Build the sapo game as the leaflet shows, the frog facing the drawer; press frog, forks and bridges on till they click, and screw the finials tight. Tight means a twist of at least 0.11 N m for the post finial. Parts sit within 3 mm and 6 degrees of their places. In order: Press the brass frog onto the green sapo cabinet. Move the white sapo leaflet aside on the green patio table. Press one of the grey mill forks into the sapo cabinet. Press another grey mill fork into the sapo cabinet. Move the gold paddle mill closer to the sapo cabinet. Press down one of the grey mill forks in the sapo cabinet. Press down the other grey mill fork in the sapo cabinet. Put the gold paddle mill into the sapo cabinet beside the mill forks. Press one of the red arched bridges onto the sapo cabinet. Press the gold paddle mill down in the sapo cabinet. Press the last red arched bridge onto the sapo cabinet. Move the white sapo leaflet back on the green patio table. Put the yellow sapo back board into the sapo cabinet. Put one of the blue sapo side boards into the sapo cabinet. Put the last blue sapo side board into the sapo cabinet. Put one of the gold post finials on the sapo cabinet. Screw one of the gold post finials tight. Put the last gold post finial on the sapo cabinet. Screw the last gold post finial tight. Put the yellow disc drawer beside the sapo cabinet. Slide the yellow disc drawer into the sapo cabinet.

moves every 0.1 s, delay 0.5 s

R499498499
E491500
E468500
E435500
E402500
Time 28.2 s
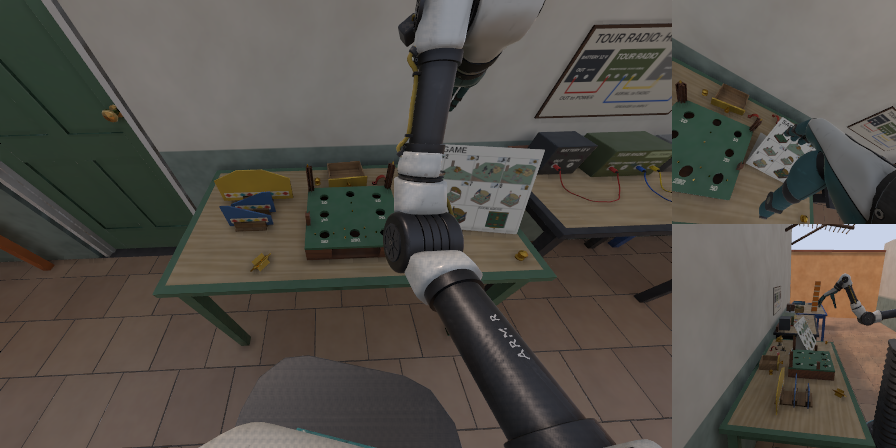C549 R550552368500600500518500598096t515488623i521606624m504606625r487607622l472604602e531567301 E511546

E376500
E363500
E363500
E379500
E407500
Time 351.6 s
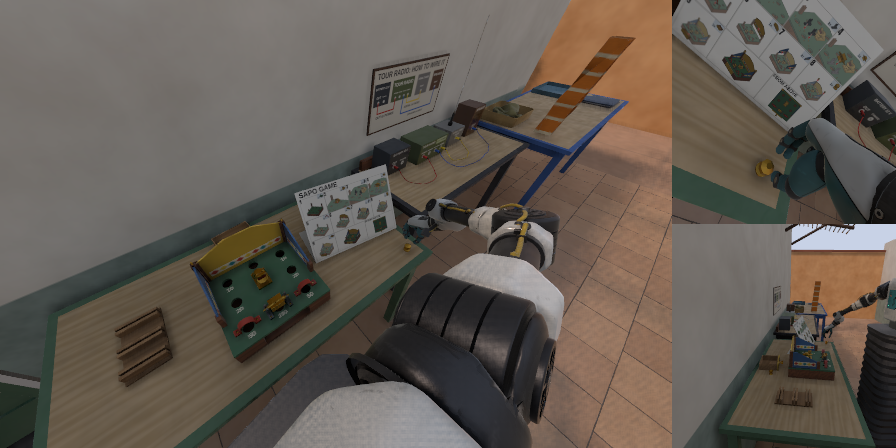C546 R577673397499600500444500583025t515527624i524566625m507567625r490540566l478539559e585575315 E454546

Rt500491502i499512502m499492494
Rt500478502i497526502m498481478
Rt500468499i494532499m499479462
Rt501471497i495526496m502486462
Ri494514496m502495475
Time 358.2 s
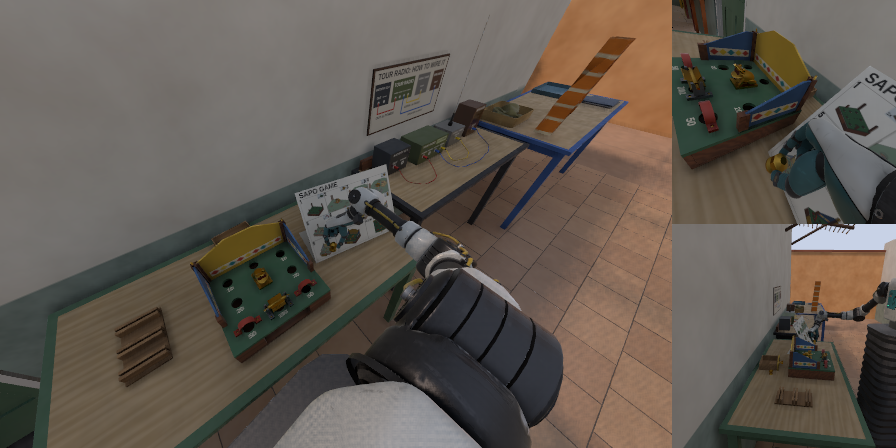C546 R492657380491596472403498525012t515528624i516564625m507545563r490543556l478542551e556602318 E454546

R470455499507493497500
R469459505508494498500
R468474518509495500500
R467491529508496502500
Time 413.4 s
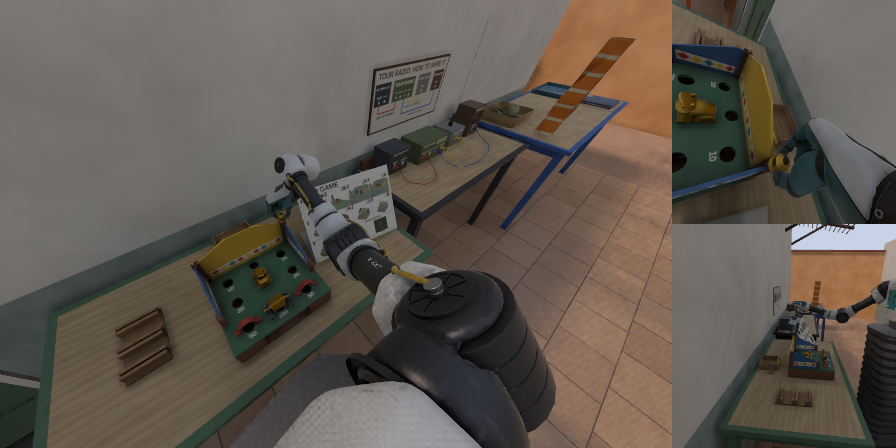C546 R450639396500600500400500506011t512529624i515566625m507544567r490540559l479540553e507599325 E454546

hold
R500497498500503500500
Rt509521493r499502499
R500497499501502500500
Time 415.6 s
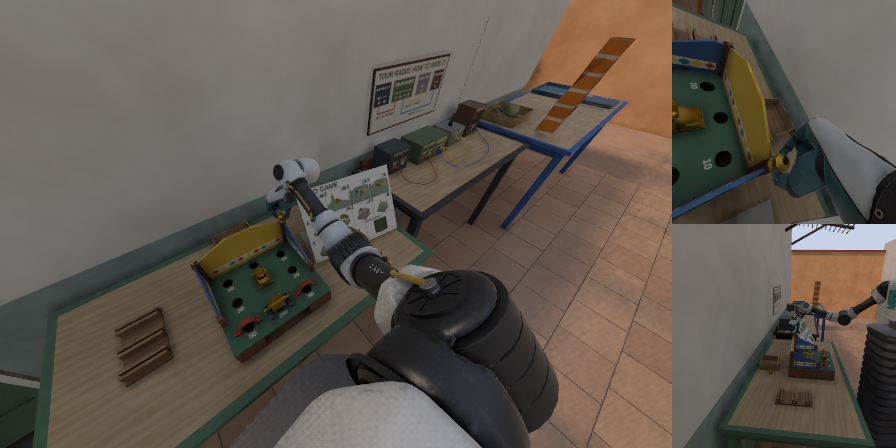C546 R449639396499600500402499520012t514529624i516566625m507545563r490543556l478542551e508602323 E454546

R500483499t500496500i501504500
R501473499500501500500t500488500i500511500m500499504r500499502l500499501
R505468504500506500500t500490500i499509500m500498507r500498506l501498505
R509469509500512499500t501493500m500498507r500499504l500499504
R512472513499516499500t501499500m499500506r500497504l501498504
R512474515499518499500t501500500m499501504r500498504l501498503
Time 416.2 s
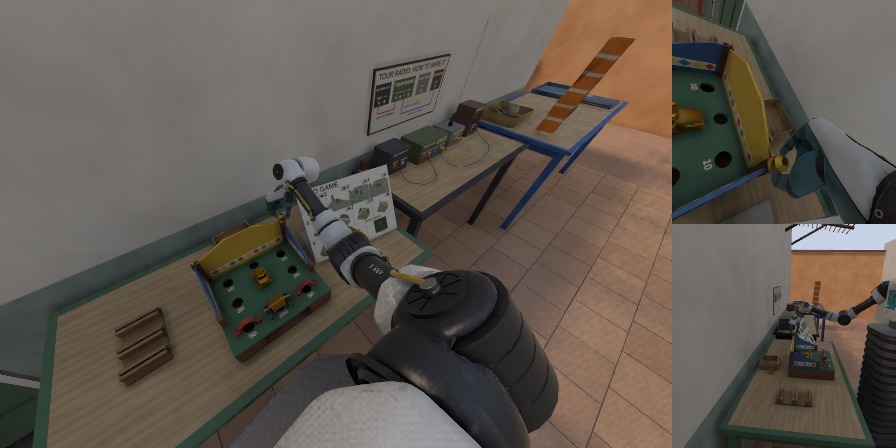C546 R449636396499600500402499520016t514525624i516569626m507545563r490543556l478542551e508602323 E454546

R512475515499519499500m500501503l501499503
R512475515499519498500m500500502
R512475514499518498500r500500502l500500501
R512475515499519498500l500500501
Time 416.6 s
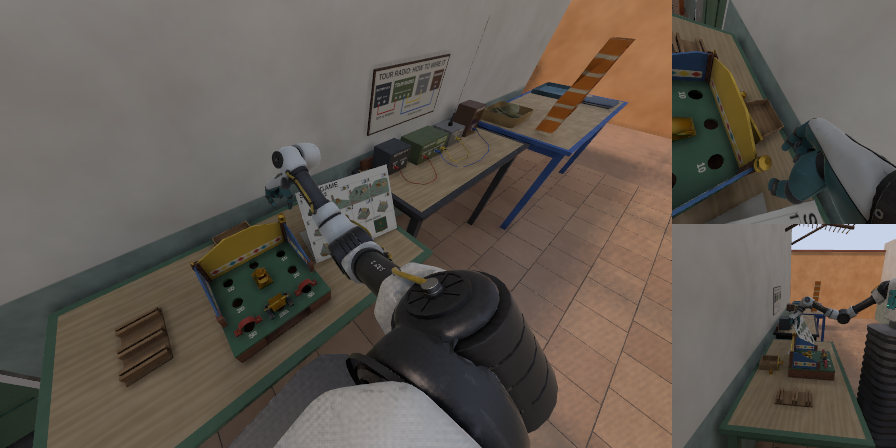C546 R452625400500600499406500534029t515516625i515578626m507543571r490541561l478540555e510600326 E454546

R512476515499519499500r500501501l500500501
R512476515499519499500r500501501
R513476515499519498500
R512477515500518498500
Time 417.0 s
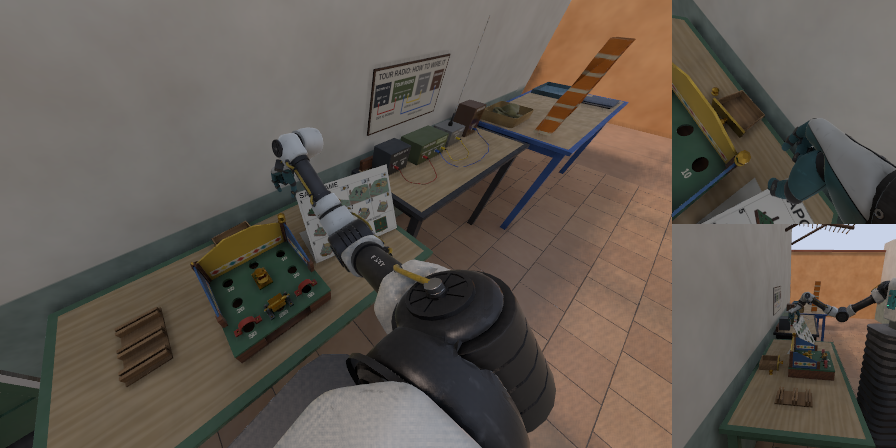C546 R457615406502600497418503558029t515516625i515578626m506544574r490539564l479539558e509596328 E454546

R512477516500518498500
R512477516499518499500
R512476515499518499500
R512477514500517498500
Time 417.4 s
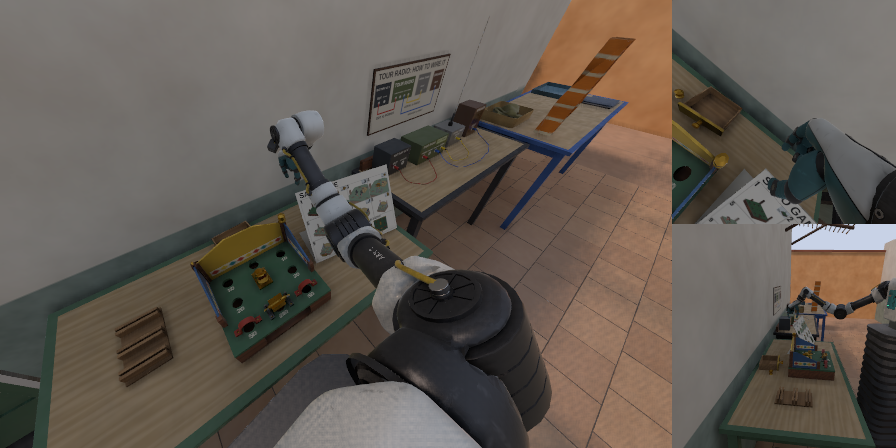C546 R463606413502600495437505578029t515516625i515578626m506544574r490540566l478539559e506590331 E454546

R510480511500515498500
R508484508500512499500
R505491503
R502496500
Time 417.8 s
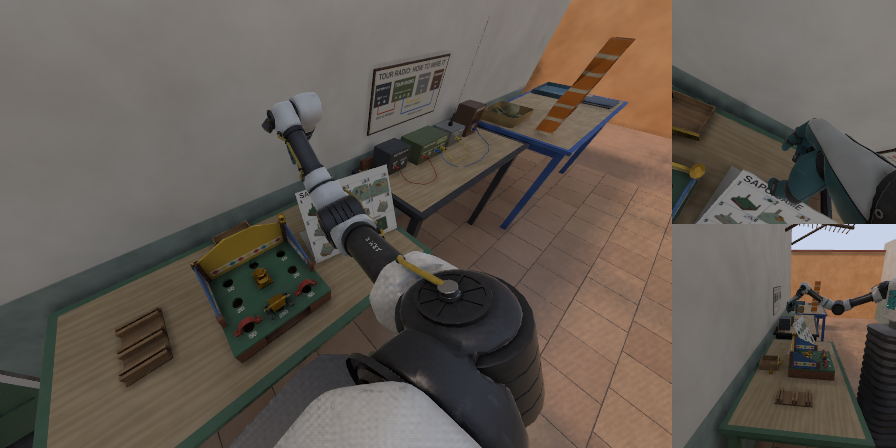C546 R468597420502600493459508591029t515516625i515578626m506544574r490540566l478539559e502581334 E454546

hold
hold
hold
B501502502
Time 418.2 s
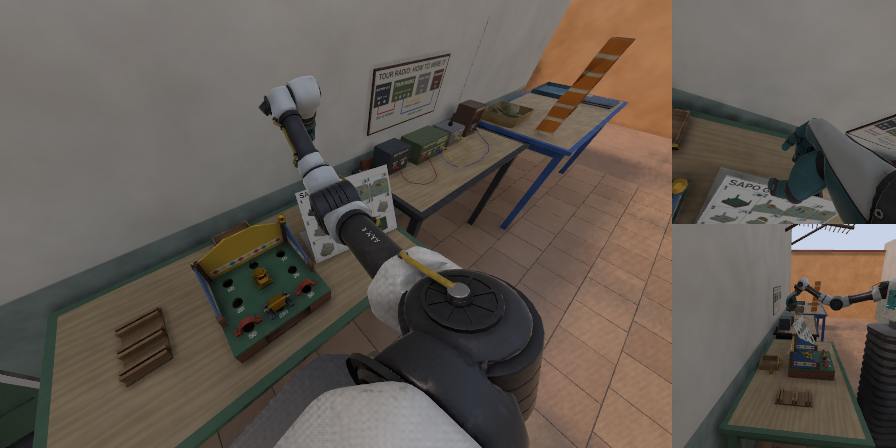C546 R471591424502600492475509596029t515516625i515578626m506544574r490540566l478539559e499575336 E454546

B503510507
B507520515
B510531523
B513541530
B516550536
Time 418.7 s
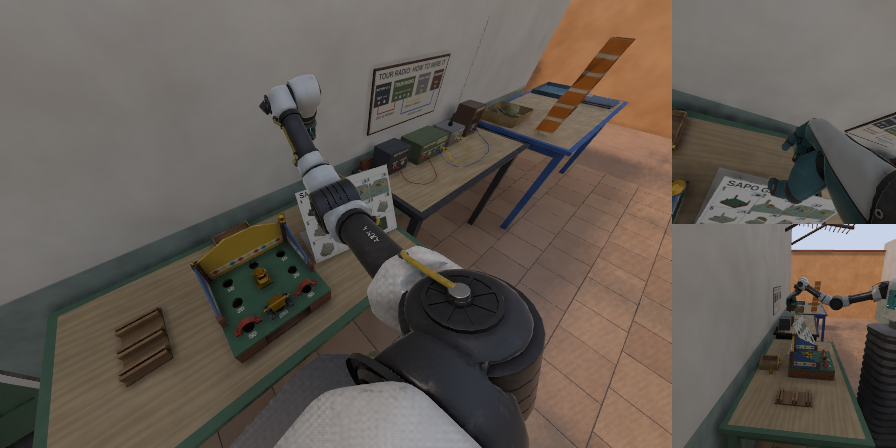C546 R471591424502600492475508596029t515516625i515578626m506544574r490540566l478539559e499575336 E454546

B518556541
R501498499500501500500 B519561545
B519563547
B519565548
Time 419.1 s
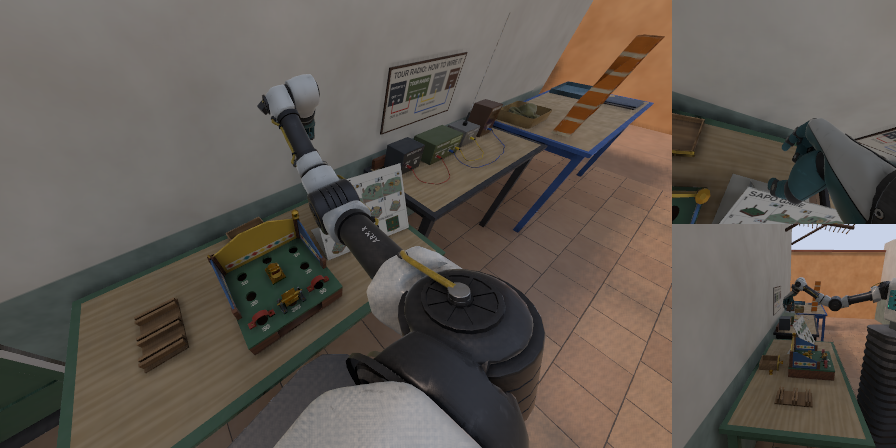C546 R469591423502600492475508596029t515516625i515578626m506544574r490540566l478539559e496575334 E454546

B519565548
B519562546
B518557542
B516552538
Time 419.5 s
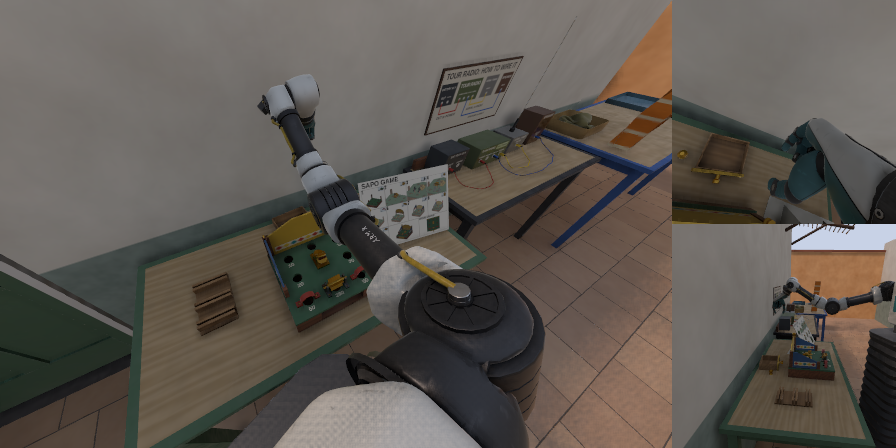C546 R471591424502600492475509597029t515516625i515578626m506544574r490540566l478539559e499575335 E454546

B513544532
B511534525
B508523517
B504512510
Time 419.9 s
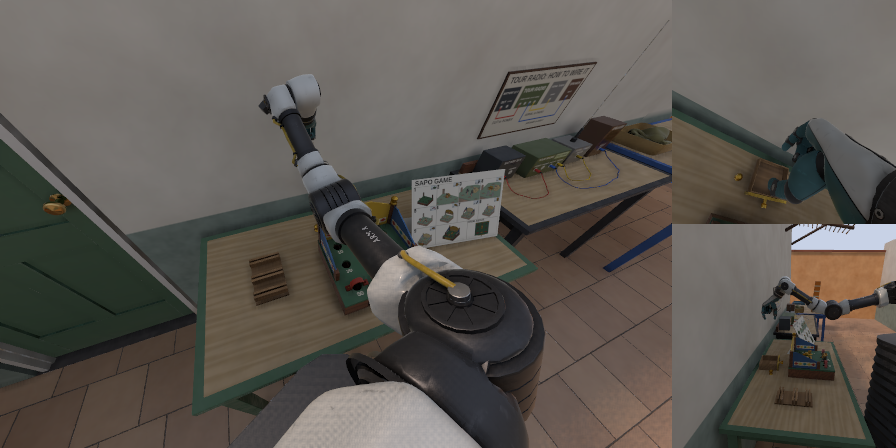C546 R471591424503600492476509597029t515516625i515578626m506544574r490540566l478539559e500575336 E454546

hold
hold
hold
hold
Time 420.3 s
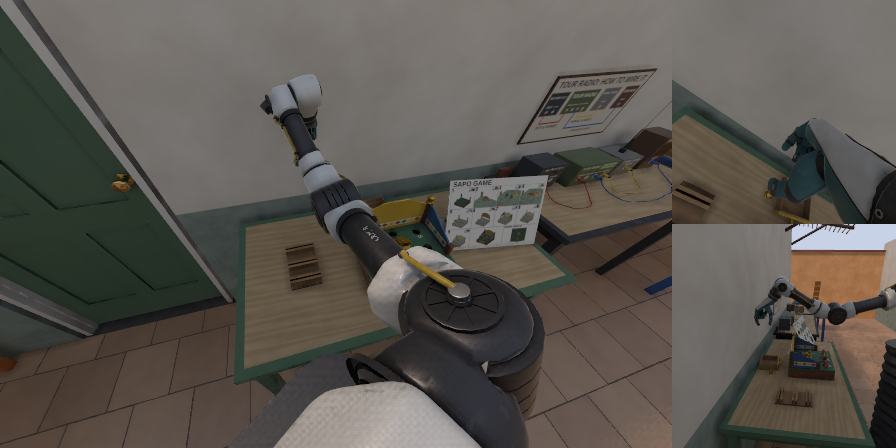C546 R472591425503600492476508597029t515516625i515578626m506544574r490540566l478539559e501575337 E454546

hold
hold
hold
hold
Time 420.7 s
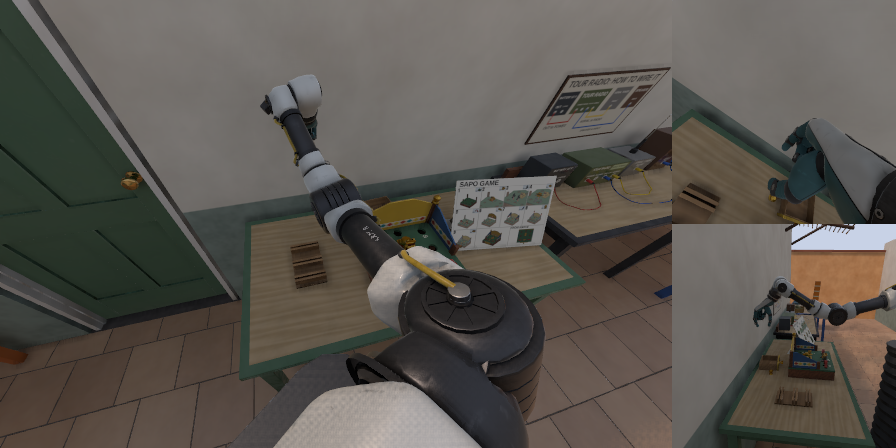C546 R472592425502600492476509597029t515516625i515578626m506544574r490540566l478539559e499575336 E454546

hold
R500499498
R499503498e500504501
R499509497e500510501
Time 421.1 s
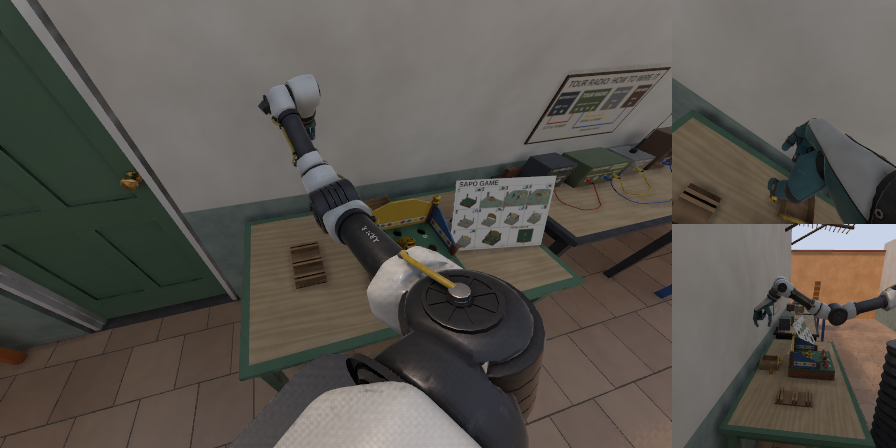C546 R471591424502600492476508597029t515516625i515578626m506544574r490540566l478539559e499574336 E454546

R500515497e500517501
R500518498e501520502
R500524499e501524501
R500524499e501525501
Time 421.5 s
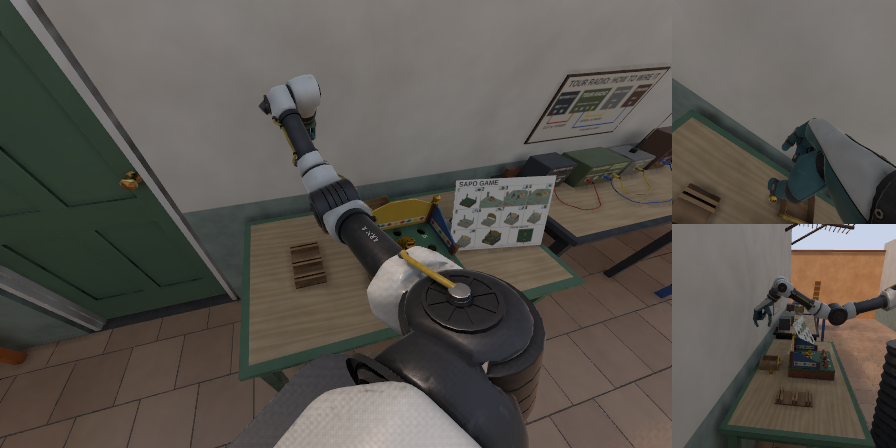C546 R471591424502600492476508597029t515516625i515578626m506544574r490540566l478539559e499575336 E454546

R500521498e501524502
R500519498e500523502
R500519498e500522503
R500520498e500523503
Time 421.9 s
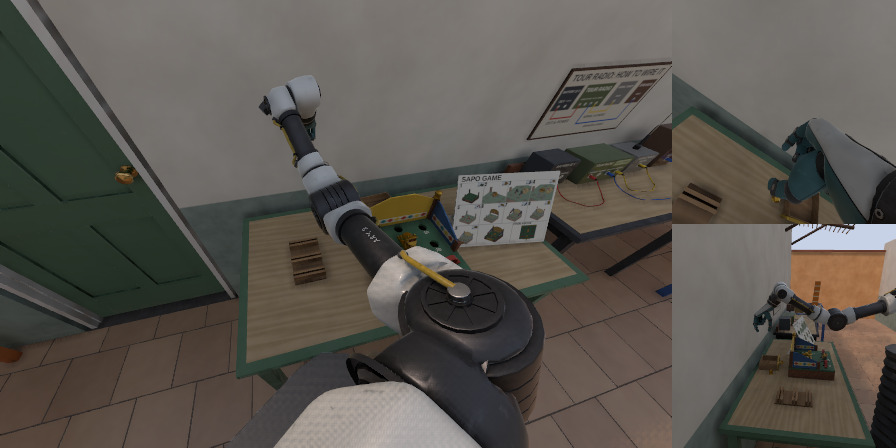C547 R471593424502600492476509597029t515516625i515578626m506544574r490540566l478539559e499576336 E454546

R501519498e500523503
R501520498e500523503
R500518498e500522503
R500518498e500521503
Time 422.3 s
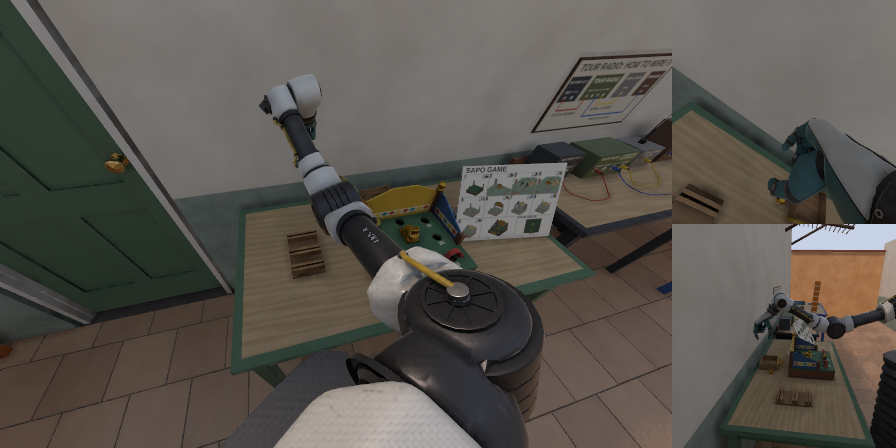C547 R472593423502600492476509597029t515516625i515578626m506544574r490540566l478539559e501577335 E454546

R500515498e499520504
R501517498e500521504
R500518498e500522504
R500518499500500500500e500522504
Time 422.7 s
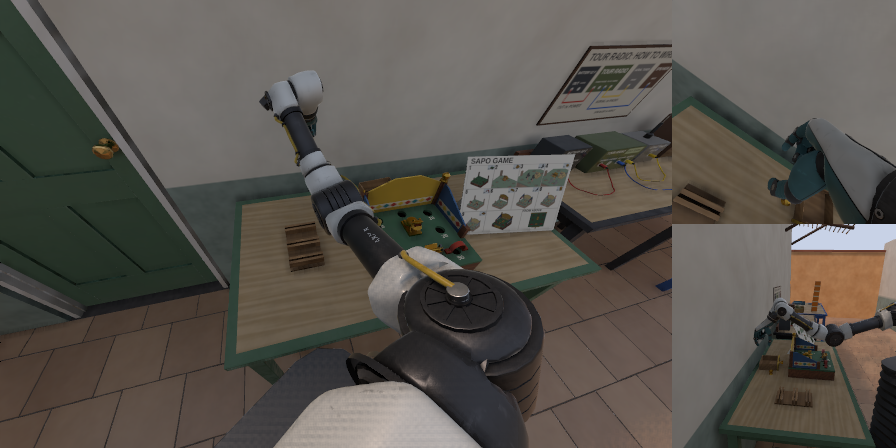C548 R474593421502600492476509597029t515516625i515578626m506544574r490540566l478539559e503578334 E454546

R500518498e499523504
R500519498e500524504
R500517498e500523504
R500517498e500523504
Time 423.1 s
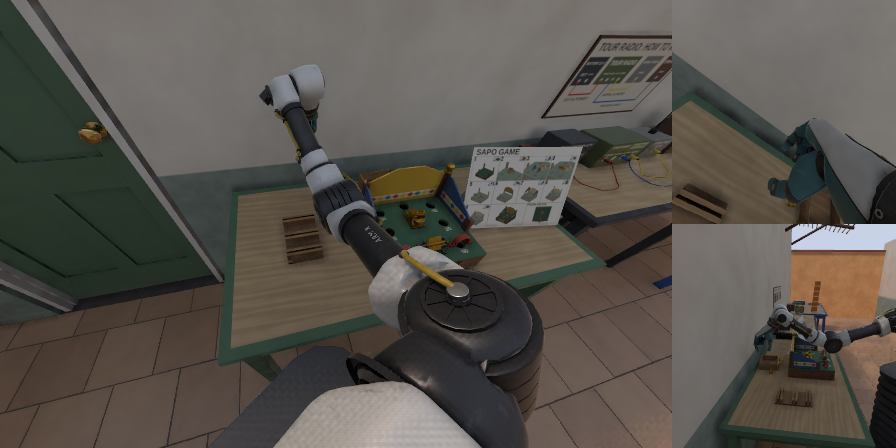C549 R476593419502600492476509597029t515516625i515578626m506544574r490540566l478539559e505579333 E454546

R501516498e500523505
R501516498e500524505
R500512499e499522506
R500507498e499516505
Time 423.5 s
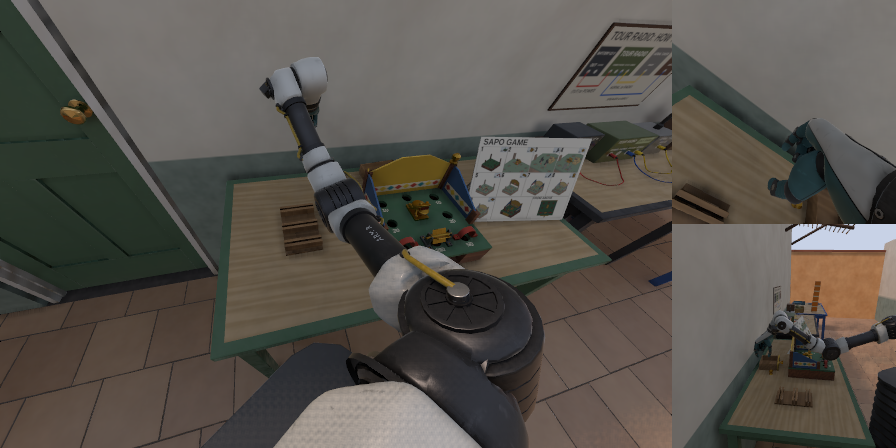C550 R479592417502600491476509597029t515516625i515578626m506544574r490540566l478539559e507579332 E454546

hold
hold
hold
hold
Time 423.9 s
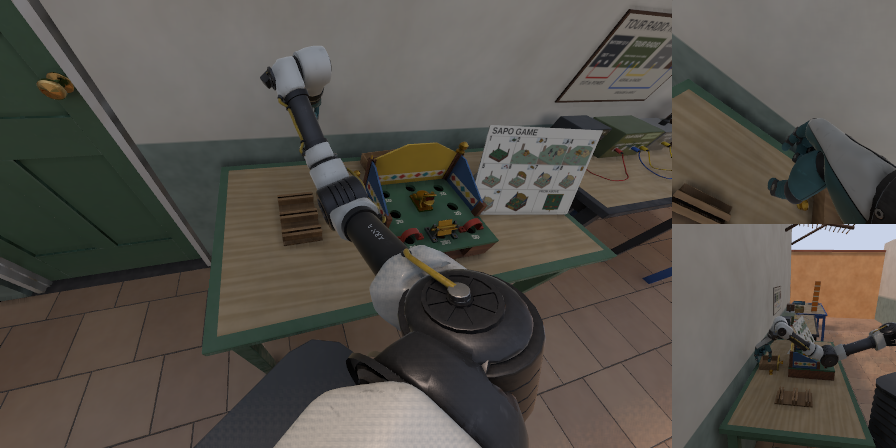C551 R483589414502600492476509597029t515516625i515578626m506544574r490540566l478539559e511580331 E454546

hold
hold
R508502500501505500500
R517505501501510500500
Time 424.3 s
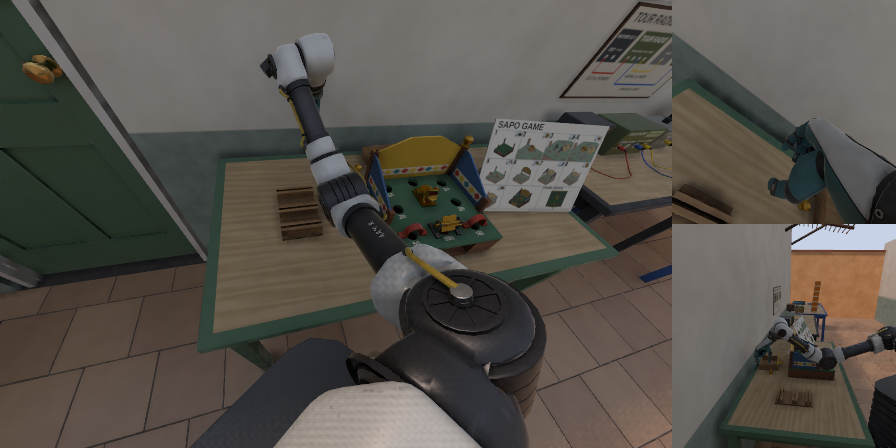C552 R484587413502600492476508597029t515516625i515578626m506544574r490540566l478539559e512580331 E454546

R526510503501514500500
R529513504501516499500
R530516505502518499500
R529515505502519499500
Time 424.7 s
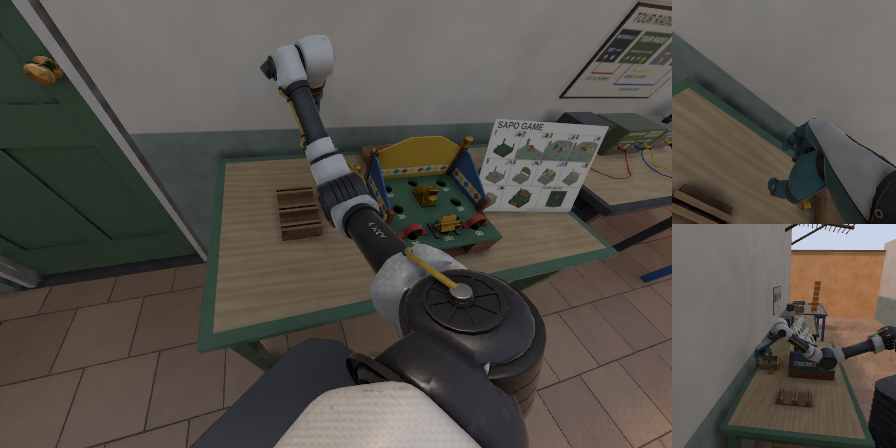C552 R484588413502600492478508597029t515516625i515578626m506544574r490540566l478539559e512580331 E454546

R530516505502519500500
R531516506501519500500
R531516506501518499500
R530516506502519499500
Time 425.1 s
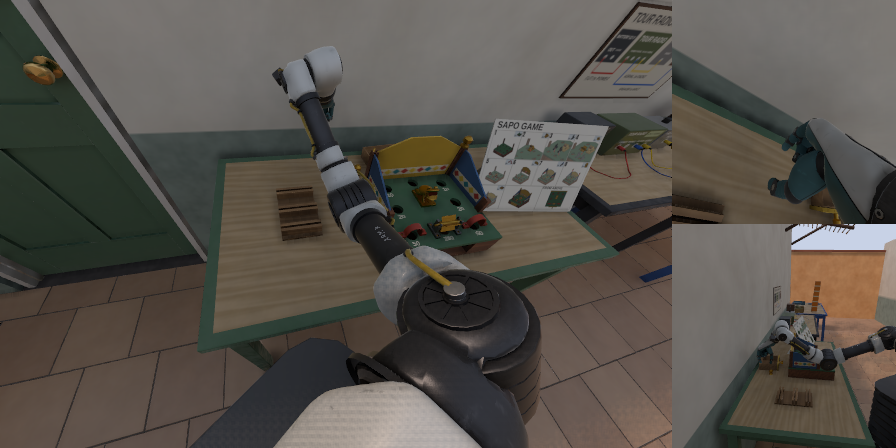C552 R495593415501600493501507600029t515516625i515578626m506544574r490540566l478539559e519585330 E454546

R530517506502519499500
R530516506502519499500
R531516505501519499500
R530515505501518499500
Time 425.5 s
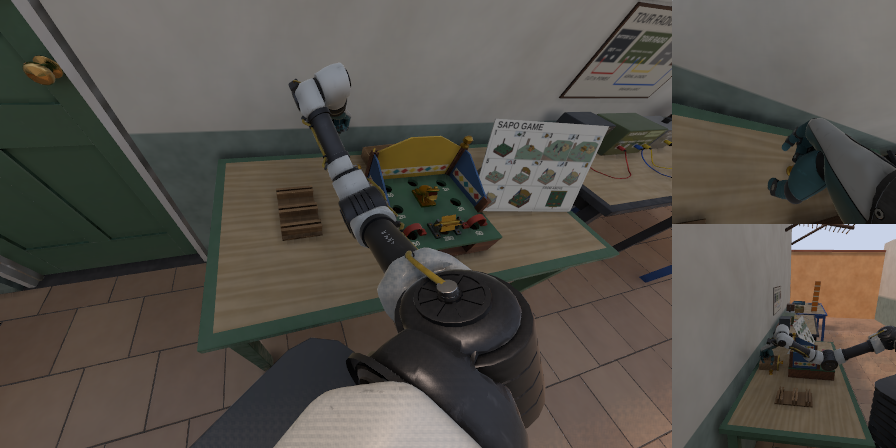C552 R508600418500600495527505596029t515516625i515578626m506544574r490540566l478539559e525588329 E454546

R529515505502518500500
R527514504502517499500
R523513503501514499500
R518509503501511499500
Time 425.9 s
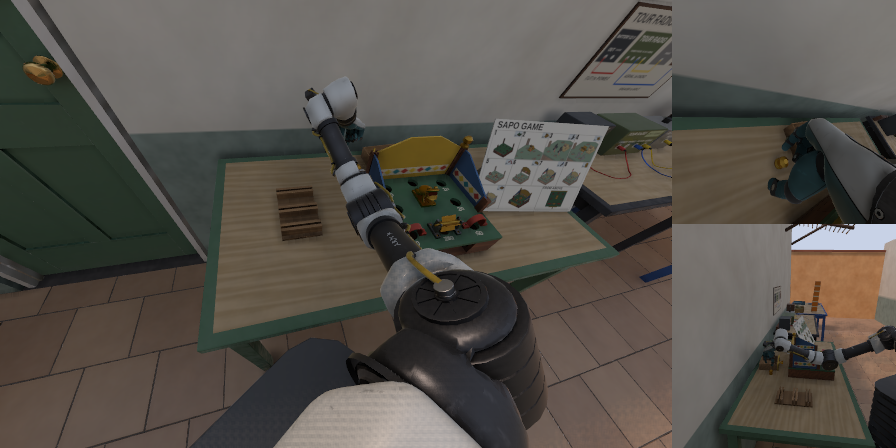C552 R520608421500600497552503585029t515516625i515578626m506544574r490540566l478539559e529588329 E454546

R510504501501507500500
hold
hold
R500498498
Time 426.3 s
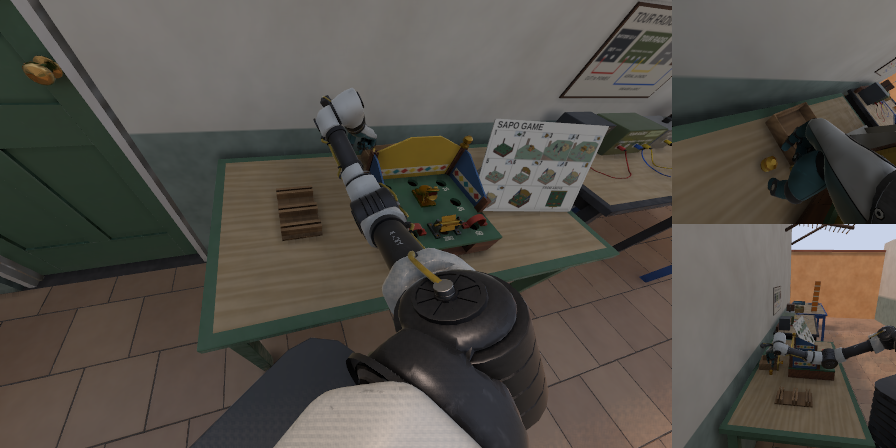C552 R531614424500600499571501571029t515516625i515578626m506544574r490540566l478539559e530587330 E454546

hold
R500505498
R499516498
R499526498
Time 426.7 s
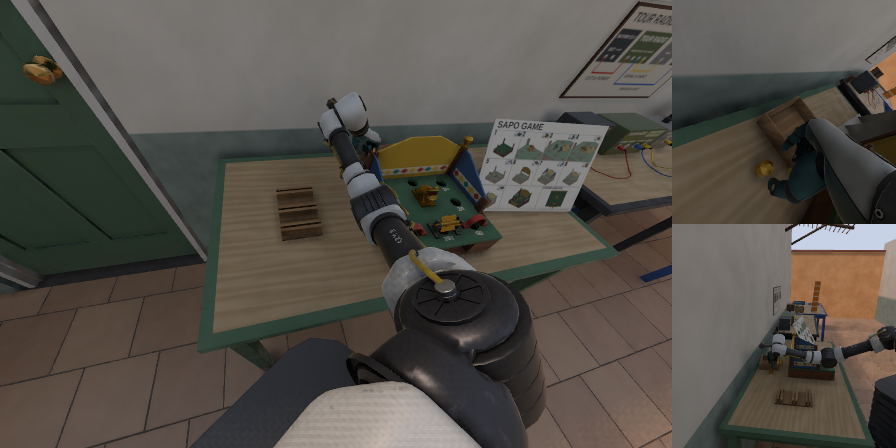C552 R534616425500600500575500566029t515516625i515578626m506544574r490540566l478539559e530586330 E454546

R500529498
R501523497
R501511497
hold
hold
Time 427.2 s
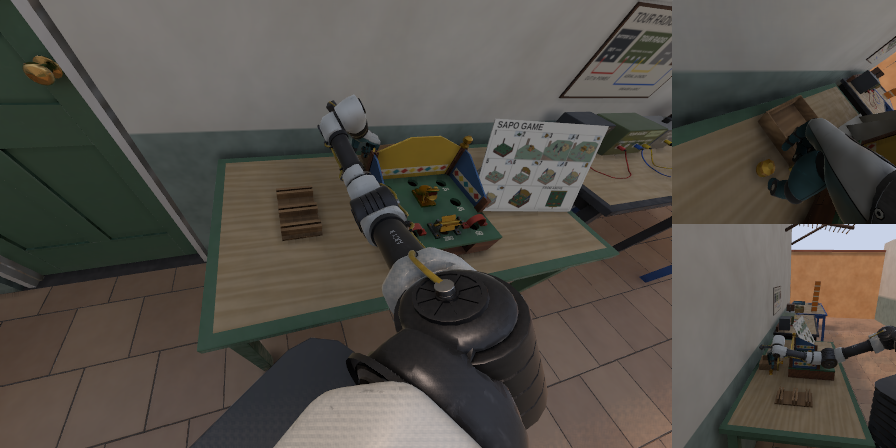C552 R534621425500600500575500566029t515516625i515578626m506544574r490540566l478539559e530588329 E454546

hold
hold
Rt500505500i500495500
hold
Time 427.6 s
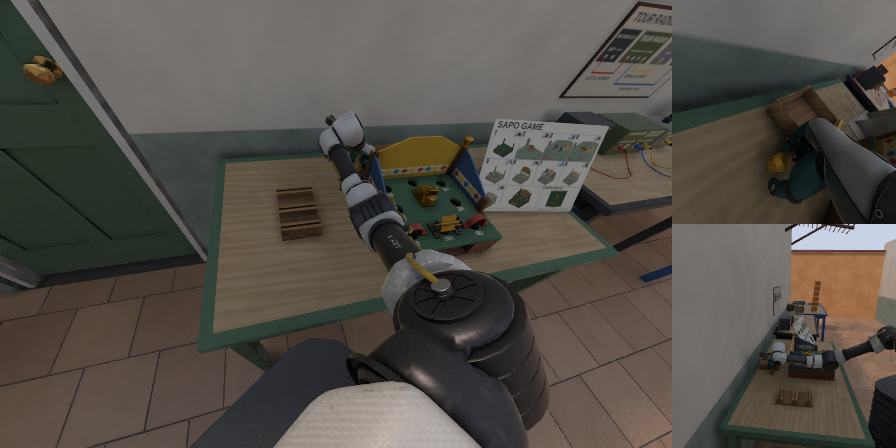C552 R534629424500600500575500566029t515516625i515578626m506544574r490540566l478539559e530590328 E454546

Rt500505500i500494500
Rt500504500i500494500
Rt500504500i500494500
Rt500504500i500494500
Rt500505500i500494500
Rt500505500i500494500
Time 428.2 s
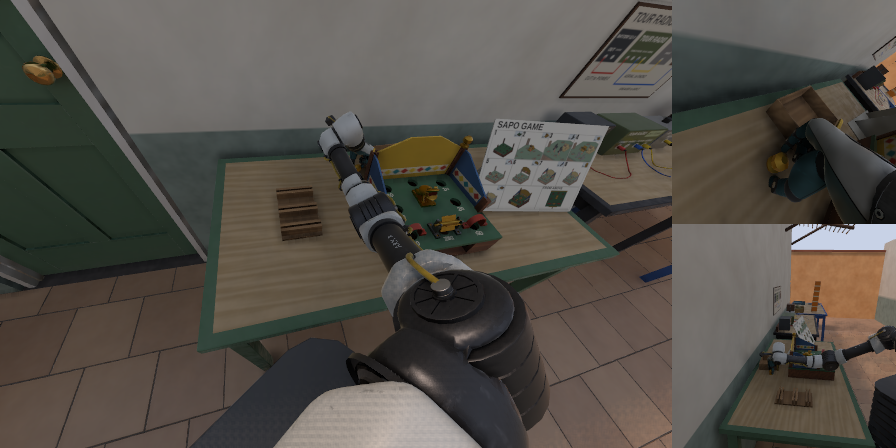C552 R534629424500600500575500566023t515520625i515573626m506544574r490540566l478539559e530590328 E454546

Rt500502500i500498500
Rt500506498i501492497m500500499r500500499
Rt501513496i502486495m500500497r500500497l501501498
Rt501518495i502482494
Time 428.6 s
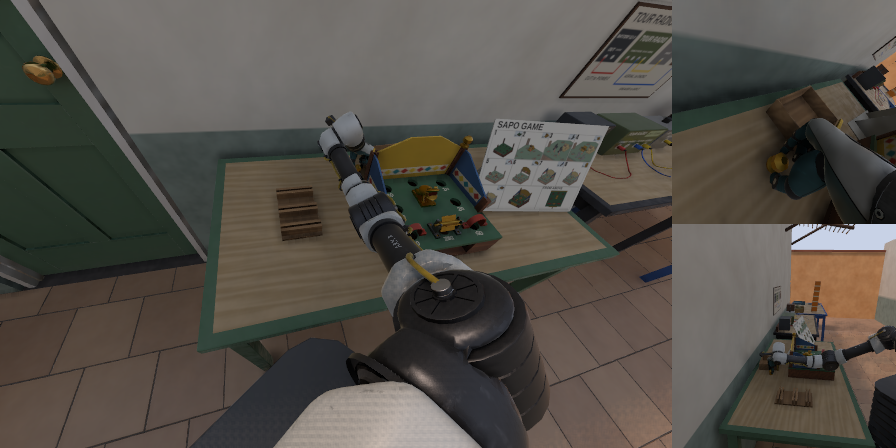C552 R534629424500600500575500566015t515525625i515566626m506543574r490540566l478539559e530590328 E454546

Ri502484495m500500497r500500497l501501497
Rm500500497r500500497
Rm500500497l500500498
Rm500500497r500500497l500500498
R501491498
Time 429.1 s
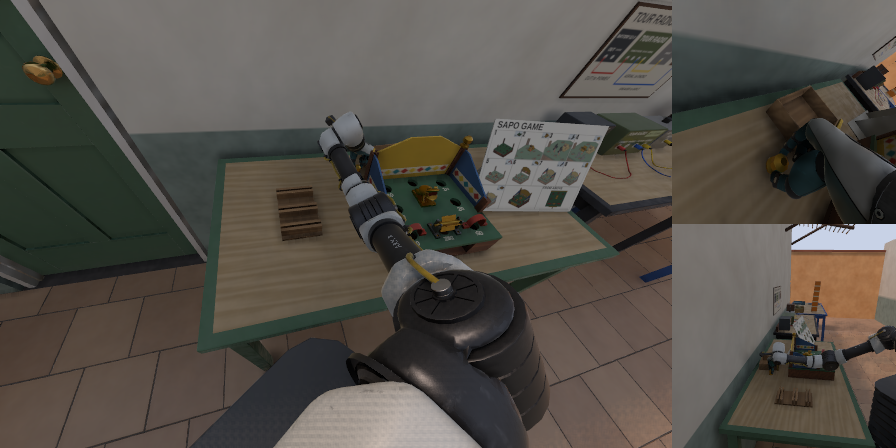C552 R534629424500600500575500566013t515526624i516564625m506544572r490540564l479539558e530590328 E454546

R502480497m500500497r500501497l500501498
R502469497500498501500
R503462497499495504500m500500497r500501498l500501498
R503461497498493506500
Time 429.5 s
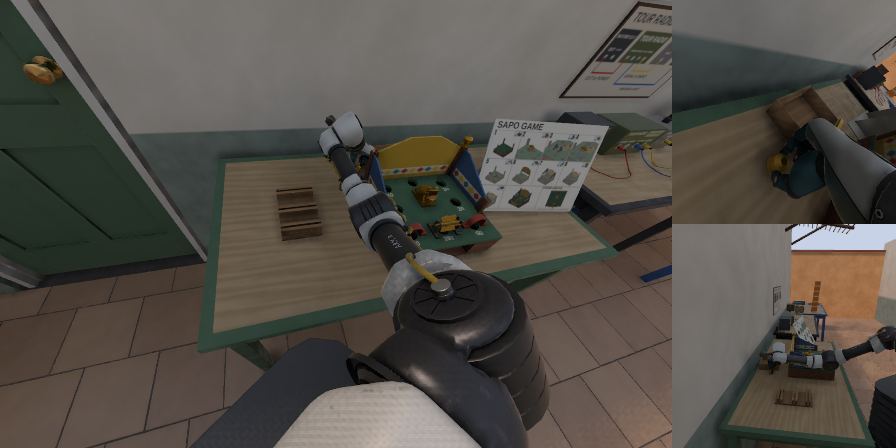C552 R534629424500600500575500566012t515527624i515564625m506544569r490540561l479540555e530590328 E454546

R503466497497493507500m500501498r500501498l500501498
R501476497497494505500
hold
hold
